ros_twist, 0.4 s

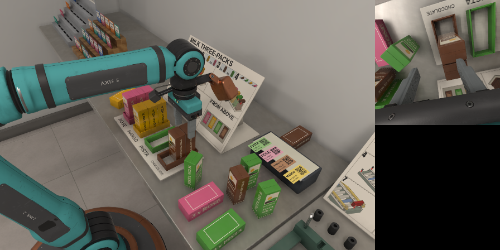R 408 -31 165, 0 0 -100, 1 100 0, 63. Base. Camera 80 -555 694, 42 64 -64, 84 -54 0

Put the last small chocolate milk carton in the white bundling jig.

twist: {linear: {x: 0.053, y: -0.197, z: 0.004}, angular: {x: 0.00, y: 0.01, z: -0.21}}
gripper: {position: 0.063}
cmd_vel: {linear: {x: 0.000, y: 0.000}, angular: {z: 0.000}}
